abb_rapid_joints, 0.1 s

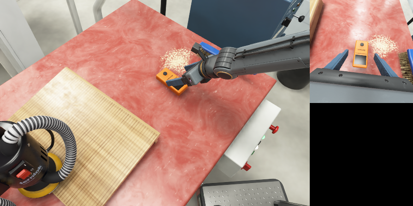R joints -43 22 116 -27 4 29, 549 456 980, 48 40 -78, 64 -76 0, 98. Torso joints 627. Camera -42 619 1732, 53 -7 -85, -8 -100 3
MoveAbsJ [-42.9,22.5,115.6,-27.4,3.9,29.4], vmax, fine, tool0;
g_MoveTo 97.8;
Set_torso [626.8];

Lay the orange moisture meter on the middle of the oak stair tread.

MoveAbsJ [-42.5,25.1,113.2,-12.3,5.4,13.7], vmax, fine, tool0;
g_MoveTo 96.0;
